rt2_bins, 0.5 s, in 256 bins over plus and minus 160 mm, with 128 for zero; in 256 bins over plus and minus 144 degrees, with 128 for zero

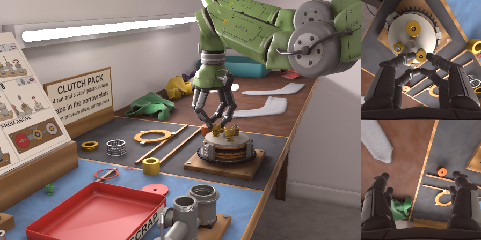R 455 -338 141, 0 0 -100, -12 99 0, 126, tips 18 -74 147, 18 74 147, -18 74 147, -18 -74 147. L 411 -75 102, -1 0 -100, 81 59 0, 17, tips 18 17 145, 18 -16 145, -18 -6 142, -18 5 142. Base. Camera 247 833 391, 25 -92 -29, -96 -26 -1

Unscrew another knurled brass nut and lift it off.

0 128 128 128 128 128 128 0 128 128 128 128 128 128 128 128 128 128 128 128 132 142 128 128 128 183 250 128 127 127 128 129 127 128 130 127 128 127 127 128 128 128
